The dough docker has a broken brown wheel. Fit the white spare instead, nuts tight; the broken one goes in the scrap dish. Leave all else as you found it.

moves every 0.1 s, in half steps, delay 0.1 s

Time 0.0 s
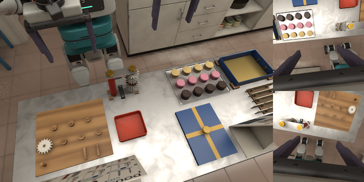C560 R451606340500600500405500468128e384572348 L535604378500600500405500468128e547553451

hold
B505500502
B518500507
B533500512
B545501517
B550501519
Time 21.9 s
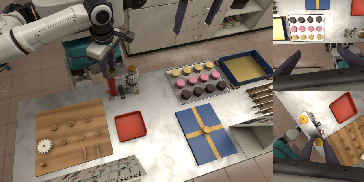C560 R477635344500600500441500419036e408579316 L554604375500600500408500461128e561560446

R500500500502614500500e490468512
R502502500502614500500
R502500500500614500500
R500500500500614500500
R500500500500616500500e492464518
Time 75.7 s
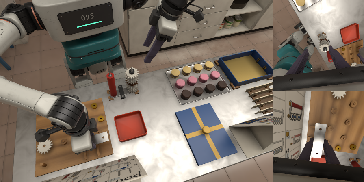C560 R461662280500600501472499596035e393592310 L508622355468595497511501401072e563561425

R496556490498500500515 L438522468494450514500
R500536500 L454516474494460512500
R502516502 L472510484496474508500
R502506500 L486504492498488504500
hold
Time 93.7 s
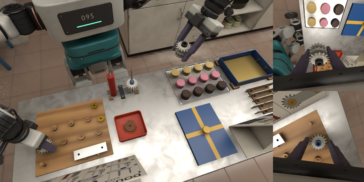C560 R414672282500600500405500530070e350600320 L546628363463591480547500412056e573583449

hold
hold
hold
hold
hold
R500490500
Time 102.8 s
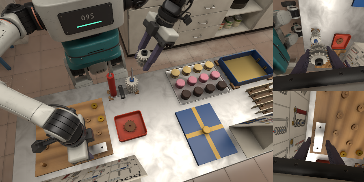C560 R460663277500600500473500596052e392590311 L507628351463591480547500412056e565563432

R498532502500498502500 L464504490
R498540502 L452504488
R500534500e500506500 L456508490
R500522500498500498474e496500500 L468512494500498502500
R502510500e498504500 L484518498e500504486
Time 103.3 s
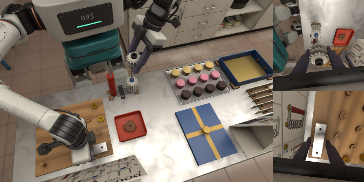C560 R460672277500600500472500596052e393593310 L496630348463591480547500412056e560558425

R500504500500500500500 L496524500
R500502500 L500526500
L500526500
L502528500
L502530500
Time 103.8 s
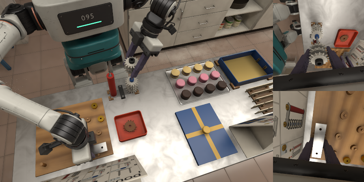C560 R460672277500600500472501596035e393593310 L496637348463591480547500412056e562560423

L500534500
L500538498
L500540500
L500540500
L500536500
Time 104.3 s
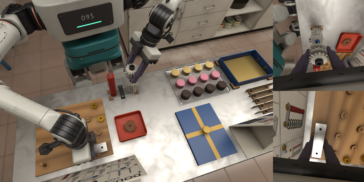C560 R460672278500600500472500596035e392593310 L496648348463591480547500412056e562562419

L500532500500500500516
L500522500
L500510500
L502504500
hold
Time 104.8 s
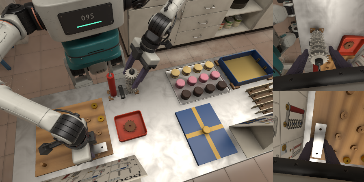C560 R460672278500600500472500596035e392593310 L496653348462591480547500412072e562562417

hold
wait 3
R500486500 L500484500
R500470502502500500500 L500466500
R504446510 L500442500
R510430524 L500422500e498490524
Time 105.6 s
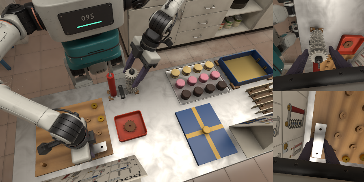C560 R459668278500600501472500596035e392591311 L496648348463591480547500412072e562561420

R518426548 L500414500e496488524
R527430572 L502416502e494488522
R531430584 L516430508e500496526
R531430588 L534448516e510508534
R535430590 L564468528e526530550
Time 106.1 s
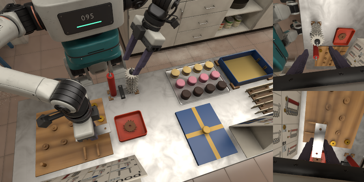C560 R466648295500600500472500596035e393579314 L499627349463591480547500412072e562560429

R535430592 L592484539e536550564
R535434594 L608492545e537562570
R535444594 L614494547e532568566
R533464592 L616492549e526568560
R531480584 L616492549e518562550
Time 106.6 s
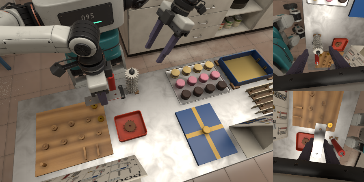C560 R475632321500600500472500596035e401568320 L525622361462590479547500412072e571577447

R524492562 L608494545e514558538
R514500538 L596496541
R506500516 L570496529
L544498518502500496500
R500498500 L522500508
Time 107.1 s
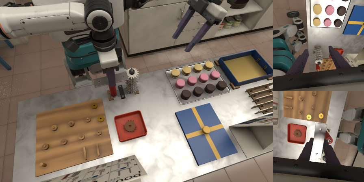C560 R480630333500600500472500596035e405566322 L549620371462590479547500412072e574589455

hold
hold
R500500500
R502500502
R506500510
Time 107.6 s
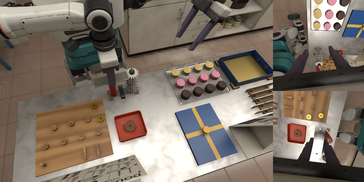C560 R480630333500600500472500596035e405566322 L551620372463591480547500412072e574589454

R512500520
R518500532498500502500
R522502538
R524502540
R524502540
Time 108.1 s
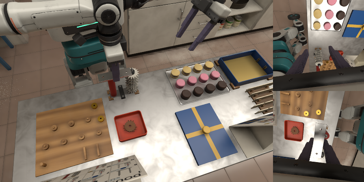C560 R484631340499600499472500596035e412565325 L551620372463591480547500412072e574588454

R518506532
R512512520502500498500
R506520510
R502522502
R500522500e502502500
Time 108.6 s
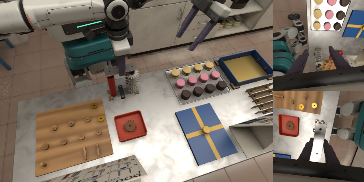C560 R488634346500600500472500596035e415566326 L551620372463591480547500412072e574588454

R500522500500500500515
R500516500
R500508500
hold
hold
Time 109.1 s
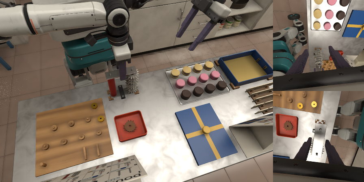C560 R488638346500600500472500596050e416566326 L551620372463591480547500412072e574589454

hold
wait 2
R500486500
R500470498498500500500
R498454496498498500500
R492448488500492500490
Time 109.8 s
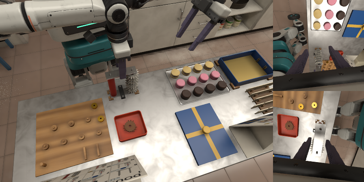C560 R487633346500600499471501596050e415564327 L551620372463591480547500412072e574589454

R480462470500480500500
R468484448500466500500
R455506428500448500500
R445524414500434502500
R447548416500428502500e444548462
